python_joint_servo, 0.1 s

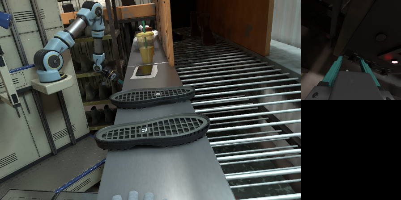R joints -3 53 13 130 65 -57 -31, 624 -180 494, 45 -58 -68, -51 -79 34, 54. Torso joints 380. Camera -336 -1378 1046, 64 66 -40, 68 -72 -11
arm.servo_j([-0.046, 0.924, 0.224, 2.274, 1.135, -1.003, -0.537])
arm.gripper.move(0.054)
torso.move(0.380)

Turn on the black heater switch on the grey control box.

arm.servo_j([-0.072, 1.041, 0.256, 2.164, 1.295, -1.135, -0.602])
